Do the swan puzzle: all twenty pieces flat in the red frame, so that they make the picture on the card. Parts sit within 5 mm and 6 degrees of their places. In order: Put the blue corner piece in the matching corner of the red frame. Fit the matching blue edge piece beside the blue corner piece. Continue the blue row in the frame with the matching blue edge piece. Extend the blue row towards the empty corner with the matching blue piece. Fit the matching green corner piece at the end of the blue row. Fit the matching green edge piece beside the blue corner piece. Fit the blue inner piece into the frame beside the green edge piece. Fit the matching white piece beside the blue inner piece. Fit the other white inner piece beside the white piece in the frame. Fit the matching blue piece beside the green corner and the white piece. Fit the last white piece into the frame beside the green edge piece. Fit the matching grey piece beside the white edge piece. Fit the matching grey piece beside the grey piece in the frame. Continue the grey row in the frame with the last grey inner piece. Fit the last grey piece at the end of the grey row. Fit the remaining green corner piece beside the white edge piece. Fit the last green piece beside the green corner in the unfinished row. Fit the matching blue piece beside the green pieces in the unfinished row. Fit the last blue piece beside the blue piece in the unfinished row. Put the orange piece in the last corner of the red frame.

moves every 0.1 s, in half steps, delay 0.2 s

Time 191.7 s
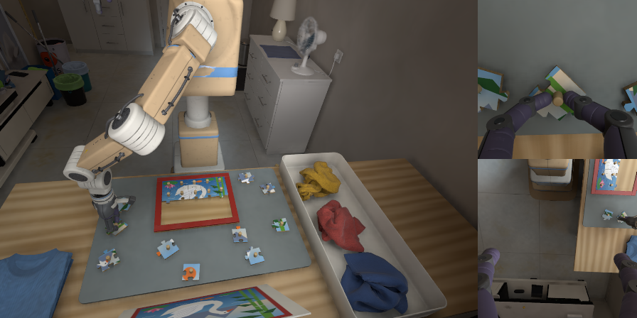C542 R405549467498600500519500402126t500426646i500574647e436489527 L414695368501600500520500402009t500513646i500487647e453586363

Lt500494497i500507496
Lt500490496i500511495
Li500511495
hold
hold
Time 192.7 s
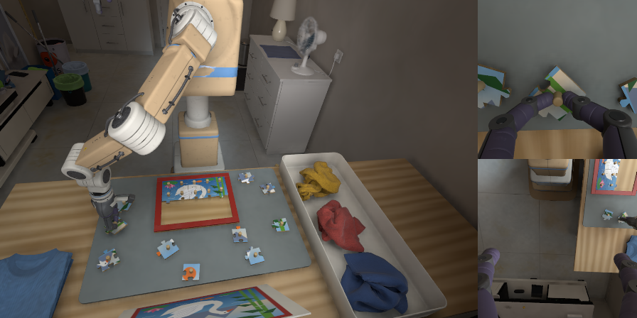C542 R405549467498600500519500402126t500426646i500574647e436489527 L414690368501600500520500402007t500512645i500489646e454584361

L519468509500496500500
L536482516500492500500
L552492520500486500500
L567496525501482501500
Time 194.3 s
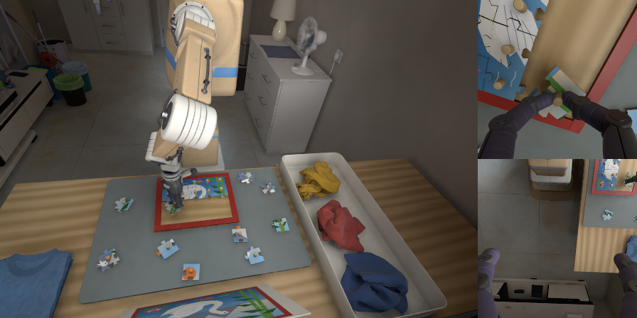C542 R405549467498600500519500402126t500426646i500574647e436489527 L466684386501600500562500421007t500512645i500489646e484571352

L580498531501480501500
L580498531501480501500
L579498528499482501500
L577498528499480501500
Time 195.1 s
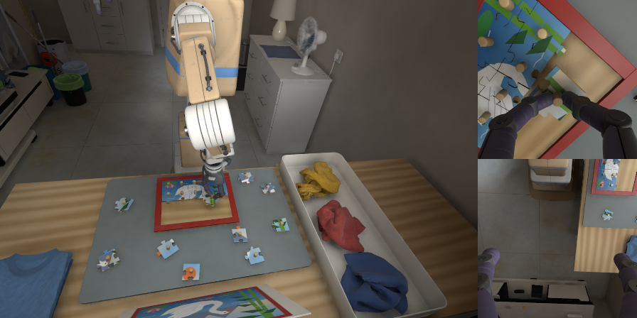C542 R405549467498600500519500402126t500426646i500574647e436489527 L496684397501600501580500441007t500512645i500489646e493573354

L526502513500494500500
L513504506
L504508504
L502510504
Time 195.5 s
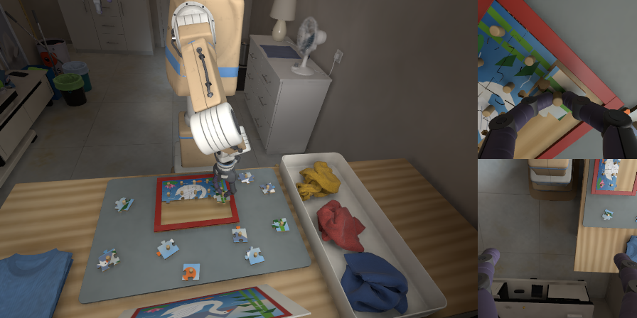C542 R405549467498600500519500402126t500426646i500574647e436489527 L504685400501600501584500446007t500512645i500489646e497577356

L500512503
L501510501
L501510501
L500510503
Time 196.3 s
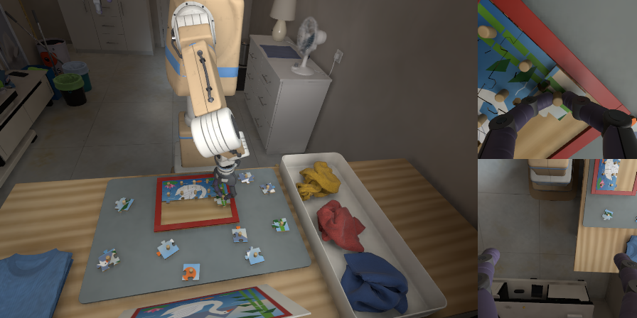C542 R405549467498600500519500402126t500426646i500574647e436489527 L504690400501600501584500446007t500512645i500489646e496581358

hold
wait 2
L501498501500500503500
L501498501502500504500
hold
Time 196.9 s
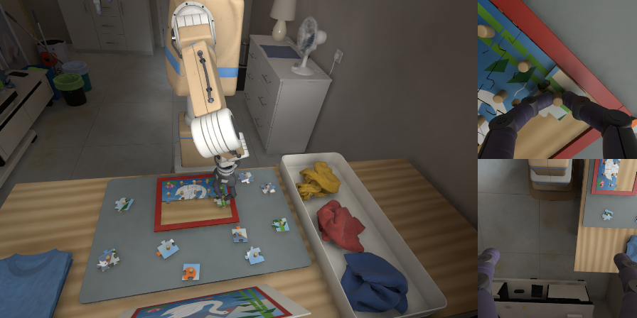C542 R405549467498600500519500402126t500426646i500574647e436489527 L504691400501600501584500446007t500512645i500489646e497581358

hold
L501498501
hold
hold
L503498503
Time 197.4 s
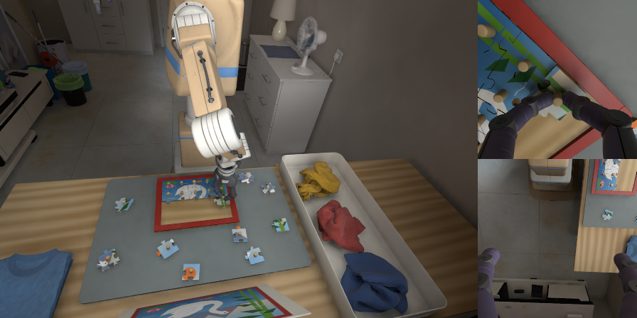C542 R405549467498600500519500402126t500426646i500574647e436489527 L504691400499600501584502446007t500512645i500489646e497581358

L503500503
hold
L501502501
L501502501
L500502503
hold
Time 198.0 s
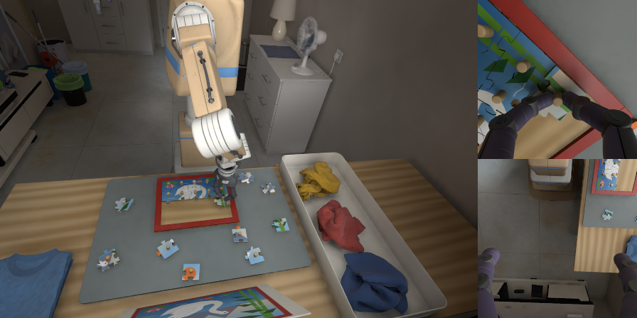C542 R405549467498600500519500402126t500426646i500574647e436489527 L504692400499600501584502446007t500512645i500489646e497582358

hold
L501498501
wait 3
L503500503
L503502503
L501502501
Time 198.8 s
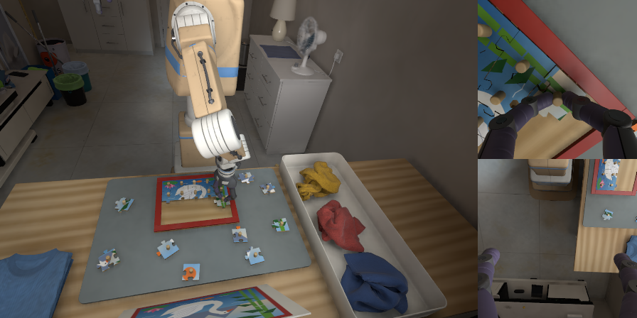C542 R405549467498600500519500402126t500426646i500574647e436489527 L504692400499600501584502446007t500512645i500489646e497582358

L501500501
L500500503
hold
hold
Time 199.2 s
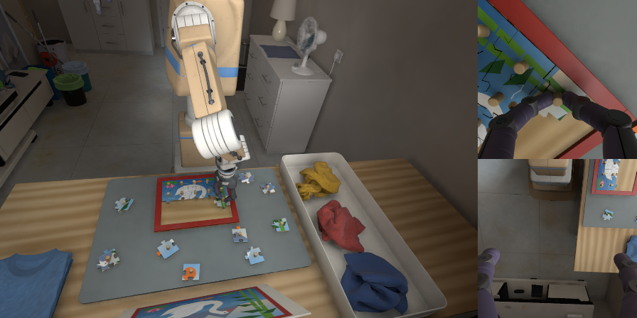C542 R405549467498600500519500402126t500426646i500574647e436489527 L504693400499600502584502446007t500512645i500489646e497583358

hold
Lt500496499i500506498
Lt500500499i500501500
Lt500502500i500498500
Lt500504500i500496500
Lt500509500i500490500
Li500490500
Lt500507500i500493500
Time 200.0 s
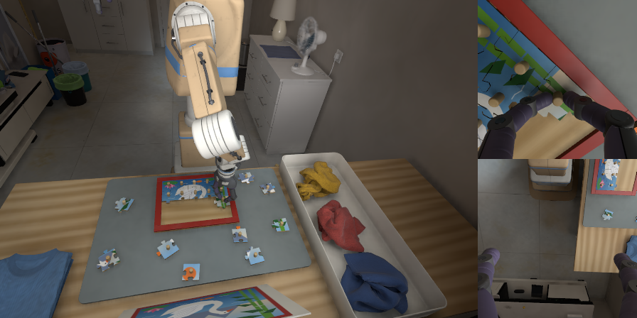C542 R405549467498600500519500402126t500426646i500574647e436489527 L504693400499600501584502446013t500516645i500486646e497583358

Lt500502501
L501496501
L501494501
L501490501
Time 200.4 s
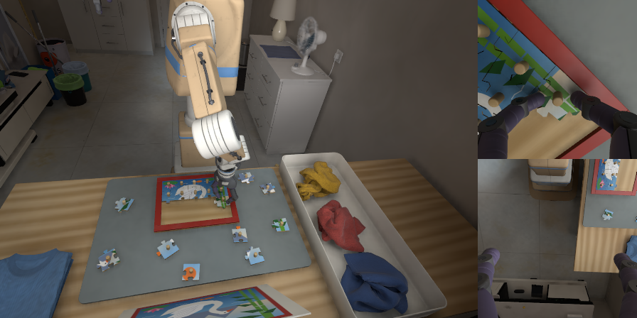C542 R405549467498600500519500402126t500426646i500574647e436489527 L504693400499600501584501446029t500523646i500478646e497582358

L503482503
L503474503
L502470504500502500500
L501470501
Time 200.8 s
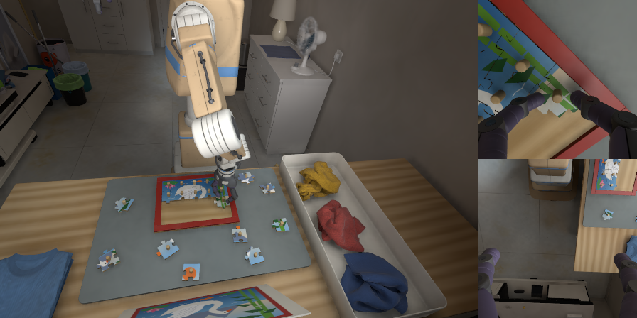C542 R405549467498600500519500402126t500426646i500574647e436489527 L504691400499600501584501446029t500523646i500478646e497580357

L501476501
L501484501
hold
hold
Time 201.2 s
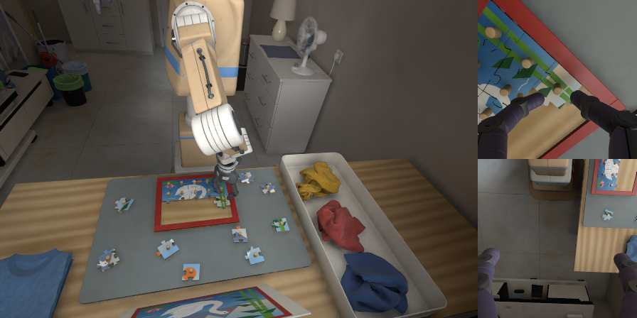C542 R405549467498600500519500402126t500426646i500574647e436489527 L504685400499600501584501446029t500523646i500477646e497577356

hold
L494496497500498500500
L485496492
L469498480500494500500
L454498470500492500500
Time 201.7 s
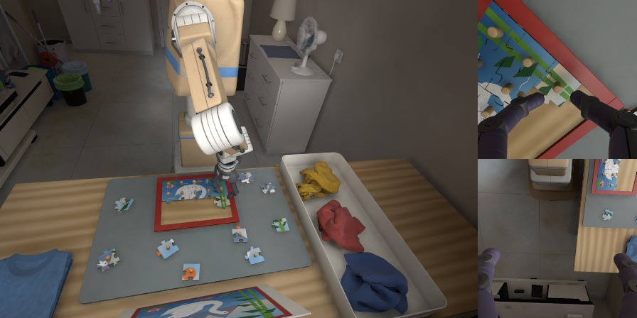C542 R405549467498600500519500402126t500426646i500574647e436489527 L503685399499600502584501446029t500523646i500477646e496576356

L443498462500492500500
L435498455500490500500
L432498453500488500500
L434496454500490500500
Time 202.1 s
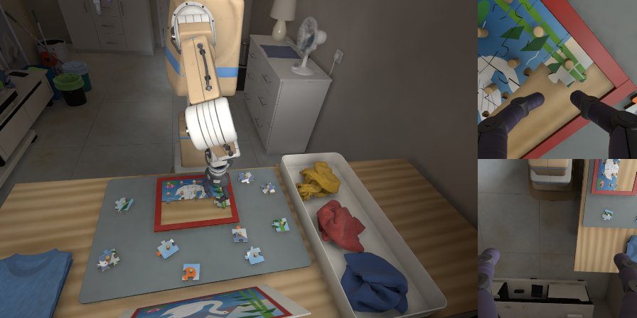C542 R405549467498600500519500402126t500426646i500574647e436489527 L493685392499600501587502451029t500523646i500477646e492570353

L431496451500490500500
L432496450500488497500
L434496451500488497500
L434496454500490500500
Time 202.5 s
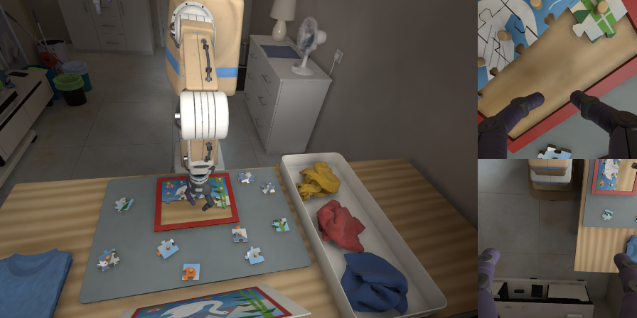C542 R405549467498600500519500402126t500426646i500574647e436489527 L478685382499600501591502458029t500523646i500477646e489565351

L434498454500490500500
L431498454500490500500
L431498454499490499500
L432498456499490499500
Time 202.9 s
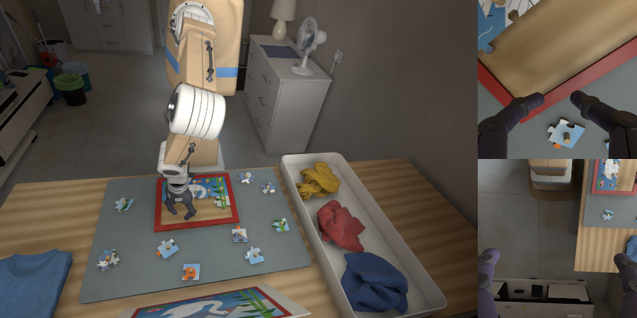C542 R405549467498600500519500402126t500426646i500574647e436489527 L464685371499600501594501466029t500523646i500477646e486565351

L432496456500488500500
L432496453500488500500
L432496453499490499500
L434498454499490499500
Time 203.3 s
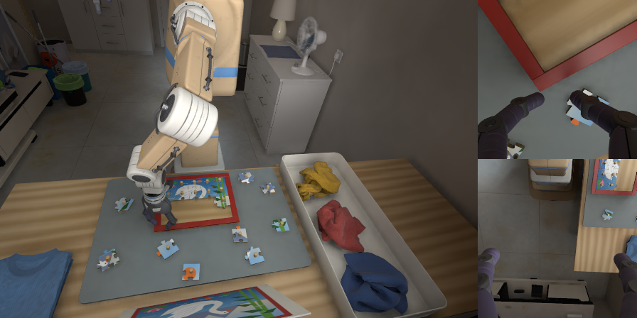C542 R405549467498600500519500402126t500426646i500574647e436488527 L449685361499600502596501473029t500523646i500477646e480569351

L432498453499490499500e452526508
L434498454499490499500
L432496453497490500500
L435496455497488500500
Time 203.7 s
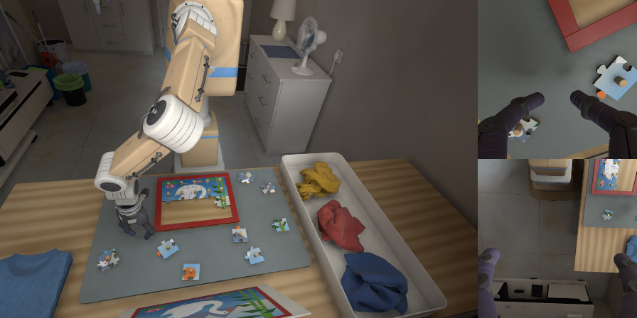C542 R405549467498600500519500402126t500426646i500574647e436489527 L434685350500600502598500481029t500523646i500477646e471575353

L438496461499490501500
L447496466500492500500
L463500475499494499500
L479504487497496500500
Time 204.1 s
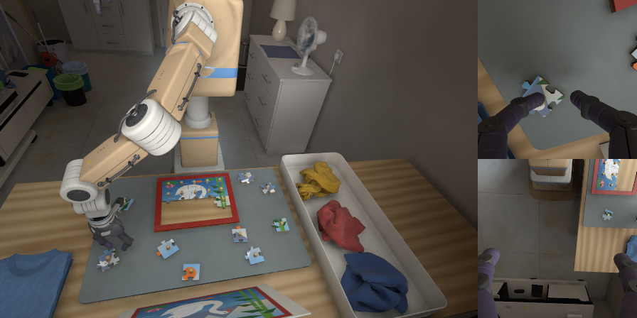C542 R405549467498600500519500402126t500426646i500574647e436489527 L421685341500600502599500488029t500523646i500477646e458580357

L493508496
L500514500
L503518503
L502520504
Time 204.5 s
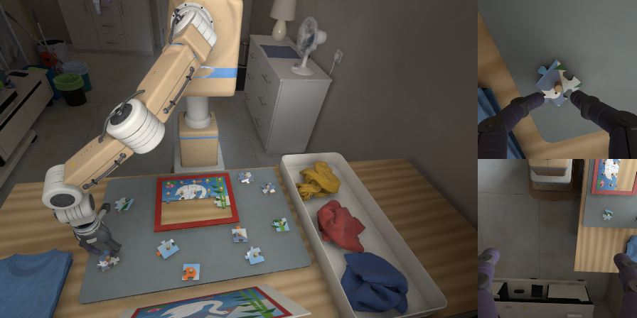C542 R405549467498600500519500402126t500426646i500574647e436489527 L416687338500600502600500490029t500523646i500477646e453583361

L503518503
L503516503
L502510504
L503506503
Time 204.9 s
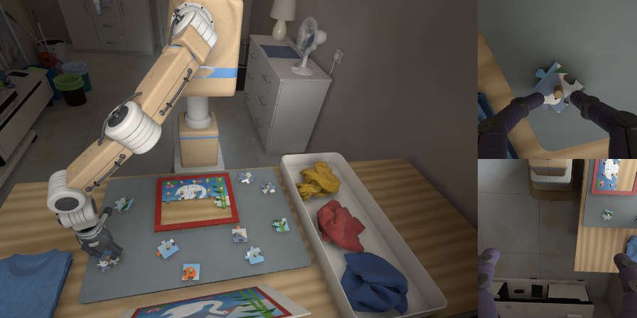C542 R405549467498600500519500402126t500426646i500574647e436489527 L416692338500600501600500490029t500523646i500477646e450586364

hold
hold
L503494505
hold
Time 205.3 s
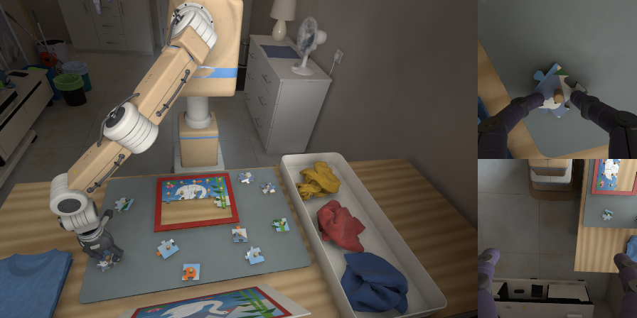C542 R405549467498600500519500402126t500426646i500574647e436489527 L416694338500600501600500490029t500523646i500477646e448588365

hold
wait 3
L503494505
hold
L505494507
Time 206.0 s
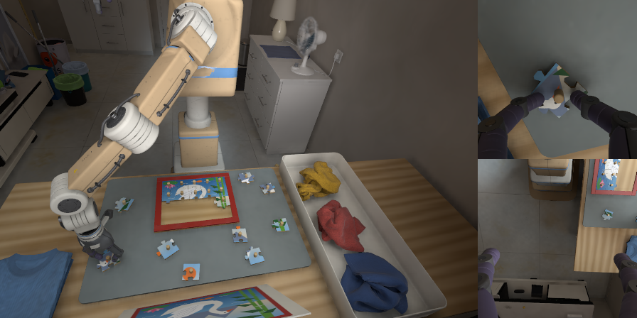C542 R405549467498600500519500402126t500426646i500574647e436489527 L416694338500600501600500490029t500523646i500477646e449587365

hold
hold
L503498503
L503500503t500494500i500505500
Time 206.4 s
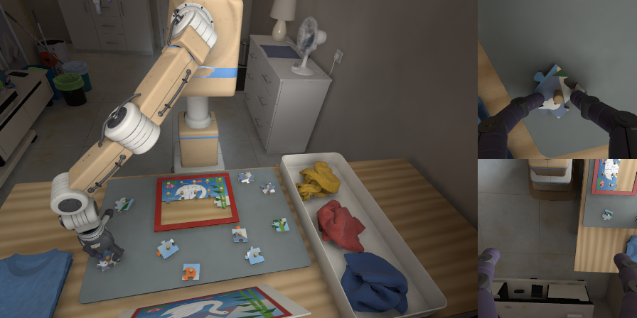C542 R405549467498600500519500402126t500426646i500574647e436489527 L416694338500600501600500490029t500523646i500477646e449587364

hold
L504496504t500494500
Lt500494500i500505500
Lt500494500i500505500
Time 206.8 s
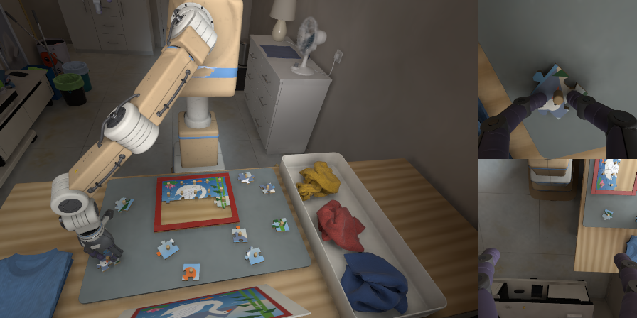C542 R405549467498600500519500402126t500426646i500574647e436489527 L416695338500600501600500490019t500517646i500482646e449588365

Lt500494500
Lt500494500i500505500
Lt500498499i500501499
Lt500496498i500507498
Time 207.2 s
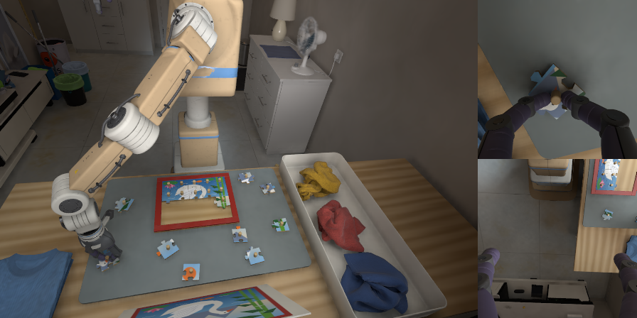C542 R405549467498600500519500402126t500426646i500574647e436489527 L417695338500600501600500490010t500512647i500485647e449588365

Lt500493496i500512495
Lt500492496i500514494
Li500513495
Lt500491497
hold
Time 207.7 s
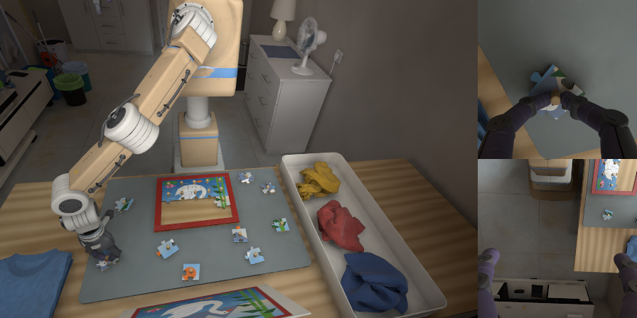C542 R405549467498600500519500402126t500426646i500574647e436489527 L416695338500600501600500490007t500510646i500487646e449588365

hold
hold
L503486505
L503474505
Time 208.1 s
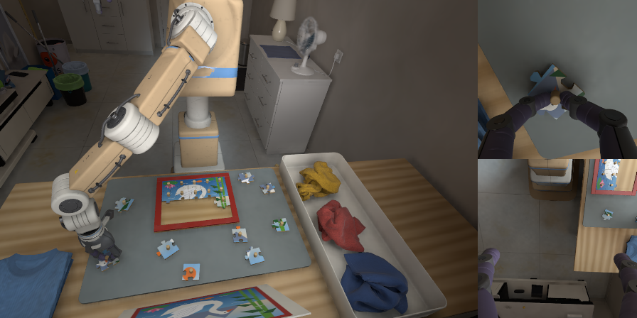C542 R405549467498600500519500402126t500426646i500574647e436489527 L417695338500600501600500490007t500510646i500486646e449588365

L503460503
L504452504
L509456508500502500500
L518466516
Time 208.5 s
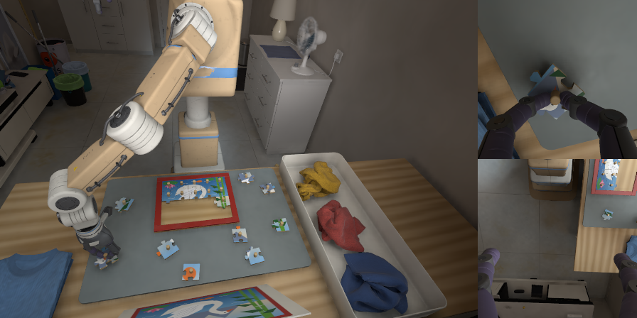C542 R405549467498600500519500402126t500426646i500574647e436489527 L417688338500600501600500490007t500510646i500486646e454583360

L533480527500504500500
L546492536500508500500
L556496545500510500500
L564496552501512499500
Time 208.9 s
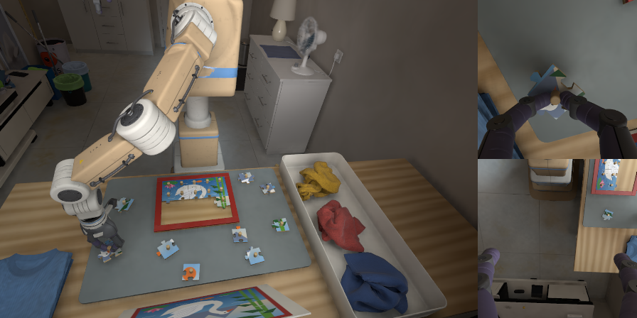C542 R405549467498600500519500402126t500426646i500574647e436489527 L422684343500600500599500487007t500510646i500486646e463579355

L565496553503512500500
L568496553503512500500
L567496552501512501500
L565498553500512500500
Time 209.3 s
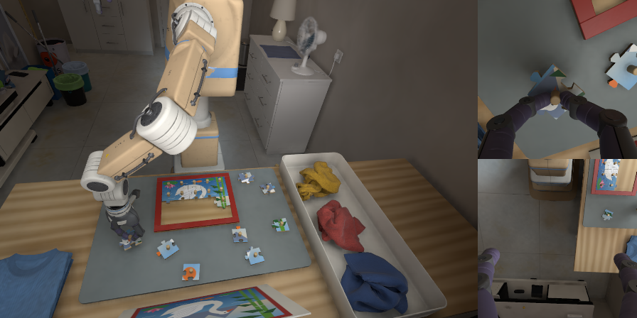C542 R405549467498600500519500402126t500426646i500574647e436489527 L436684353500600500598500478007t500510646i500486646e475574352

L565498553500512500500
L567496552503512500500
L565496550503512500500
L567496552500512500500
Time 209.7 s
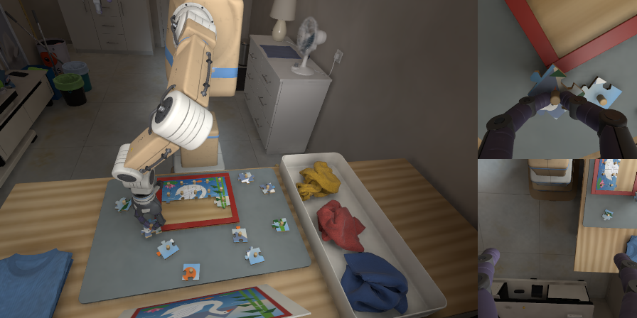C542 R405549467498600500519500402126t500426646i500574647e436489527 L449684364500600500595500470007t500510646i500486646e482569351

L568496553500512500500
L567496552501512501500
L567498552501512501500
L568498553500512500500
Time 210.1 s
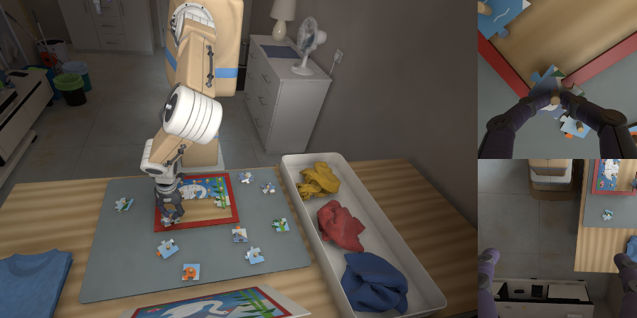C542 R405549467498600500519500402126t500426646i500574647e436489527 L461684373500600501593500463007t500510646i500486646e485566351

L567498552500512500500
L567498554500512500500
L564498552500512500500
L564498552500512500500
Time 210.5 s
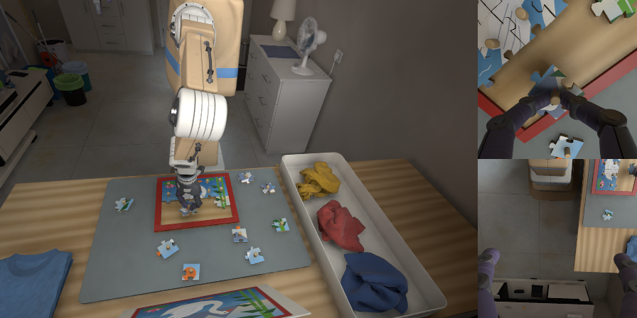C542 R405549467498600500519500402126t500426646i500574647e436489527 L477684385501600501589500454007t500510646i500486646e489567351

L561496546501512501500
L552496541501510501500
L538498529499506501500e505520507
L525502520499504501500
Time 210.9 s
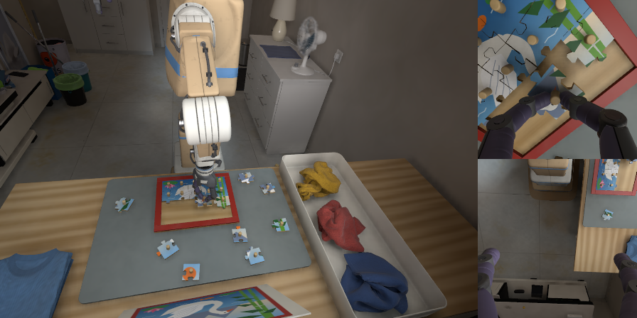C542 R405549467498600500519500402126t500426646i500574647e436489527 L489684394501600501585500447007t500510646i500486646e492570353

L510506509
L506508505
L501510501
L500510503
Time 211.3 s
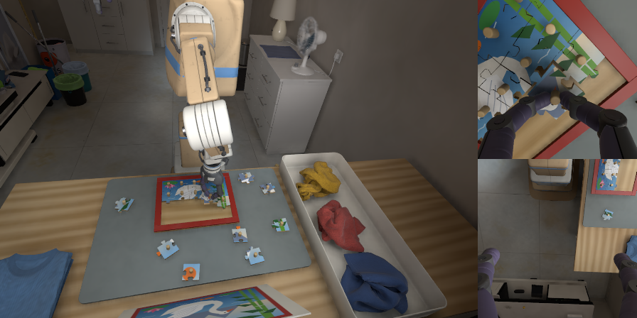C542 R405549467498600500519500402126t500426646i500574647e436489527 L493685397500600501584500445007t500510646i500486646e492573354

L500512503
L500510503
L500510503
L501508501
